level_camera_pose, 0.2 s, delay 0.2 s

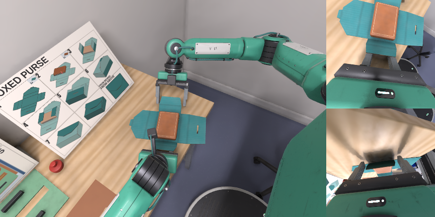R -5 622 460, -9 80 -60, 99 1 -15, 98. L -39 625 247, 9 80 60, 99 0 -15, 44. Base. Camera 645, -5 82 57, 100 6 0
R499655365491580440599501485098 L490656312509580560599500485044 B500500500

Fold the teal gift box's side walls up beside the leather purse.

R499656366490577437599501485098 L490657312510577563599500485044
